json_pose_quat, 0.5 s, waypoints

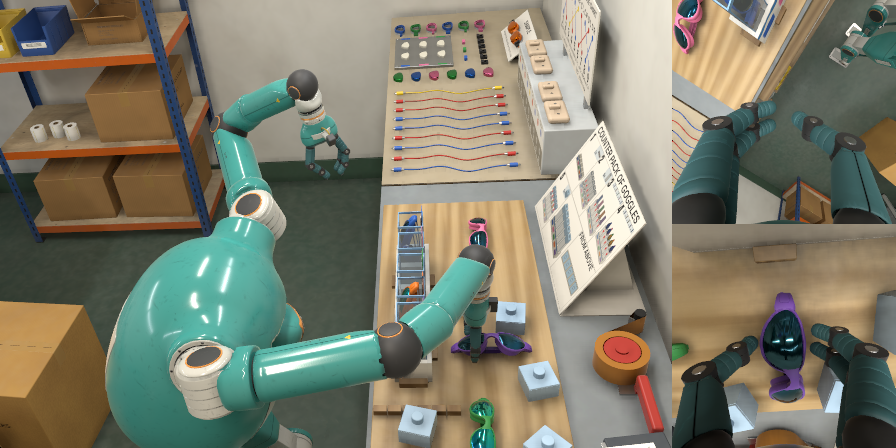R 548 65 41, -1 2 -100, 1 100 2, 58, tips 0 -38 146, 12 38 147, -12 37 147. L 228 422 269, 18 0 -98, -85 -50 -16, 16, tips 0 17 145, 12 -16 146, -12 -16 147. Base. Camera 470 -1032 1220, -14 79 -60, 99 9 -11
{"right": {"position": [0.548, 0.065, 0.041], "rotation": [0.004, -0.005, -1.000, -0.010], "gripper": 0.058, "thumb": [0.000, -0.038, 0.146], "index": [0.012, 0.038, 0.147], "middle": [-0.012, 0.037, 0.147]}, "left": {"position": [0.228, 0.422, 0.269], "rotation": [0.047, -0.862, 0.499, -0.077], "gripper": 0.016, "thumb": [0.000, 0.017, 0.145], "index": [0.012, -0.016, 0.146], "middle": [-0.012, -0.016, 0.147]}, "base": [0.000, 0.000, 0.000]}

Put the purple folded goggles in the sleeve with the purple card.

{"right": {"position": [0.547, 0.061, 0.058], "rotation": [0.003, 0.030, -0.999, -0.010], "gripper": 0.023, "thumb": [0.000, -0.004, 0.137], "index": [0.012, 0.010, 0.142], "middle": [-0.012, 0.010, 0.141]}, "left": {"rotation": [0.045, -0.860, 0.502, -0.080], "middle": [-0.012, -0.016, 0.146]}}
